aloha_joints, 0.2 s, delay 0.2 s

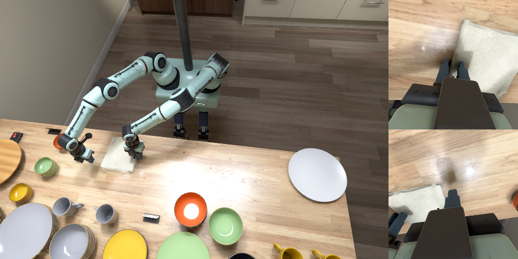R joints 21 57 -7 40 -11 71 -20, 513 -446 61, 0 0 -100, -5 -100 0, 0. L joints -26 78 28 57 -58 60 65, 443 -215 19, 14 -7 -99, -2 -100 7, 24. Torso joints 329. Camera 842 243 1143, -47 -13 -87, -16 99 -6
[-0.448, 1.356, 0.491, 1.002, -1.020, 1.046, 1.140, 0.25, 0.369, 0.987, -0.122, 0.700, -0.189, 1.233, -0.350, 0.00, 0.329]

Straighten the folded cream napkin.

[-0.447, 1.373, 0.485, 0.992, -1.022, 1.036, 1.138, 0.25, 0.370, 0.990, -0.121, 0.694, -0.189, 1.236, -0.350, 0.00, 0.329]
